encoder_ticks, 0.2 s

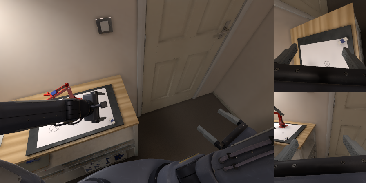R joints 77 -3 -22 140 57 93 13, 230 -336 273, 90 39 -19, 41 -91 9, 110. L joints -10 17 2 131 85 -3 -1, 435 94 180, 53 -35 -78, -81 6 -58, 110. Torso joints 530. Base. Camera 47 -13 739, 62 -11 -77, -17 -98 0
2926,2018,1802,3636,2701,3107,2201,110,1937,2241,2069,3543,3019,2014,2040,110,530,0,0,2048

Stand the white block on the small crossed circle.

2925,2018,1802,3636,2701,3108,2201,110,1838,2334,2077,3512,3084,1842,1920,110,530,0,0,2048
